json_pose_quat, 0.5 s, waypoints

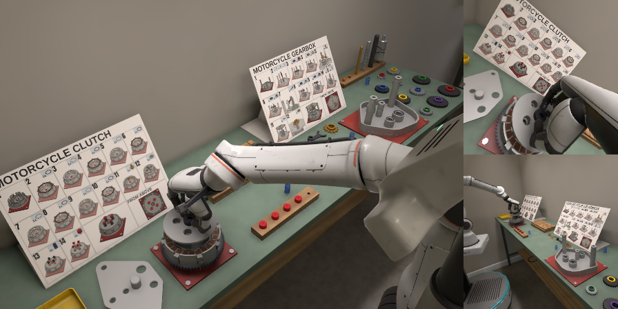R 488 316 962, 0 0 -100, 92 38 0, 14, tips 24 41 154, 26 88 156, 9 64 89, -15 60 80, -31 59 73. Base. Camera -196 434 1727, 74 -25 -63, -33 -95 -1
{"arm": {"position": [0.488, 0.316, 0.962], "rotation": [0.001, 0.555, 0.832, -0.001], "gripper": 0.014, "thumb": [0.024, 0.041, 0.154], "index": [0.026, 0.088, 0.156], "middle": [0.009, 0.064, 0.089], "ring": [-0.015, 0.060, 0.080], "little": [-0.031, 0.059, 0.073]}, "base": [0.000, 0.000, 0.000]}

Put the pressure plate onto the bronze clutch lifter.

{"arm": {"position": [0.488, 0.314, 0.941], "rotation": [0.007, 0.546, 0.838, 0.002], "gripper": 0.000, "thumb": [0.026, 0.057, 0.148], "index": [0.028, 0.073, 0.149], "ring": [-0.015, 0.061, 0.080], "little": [-0.030, 0.059, 0.073]}}
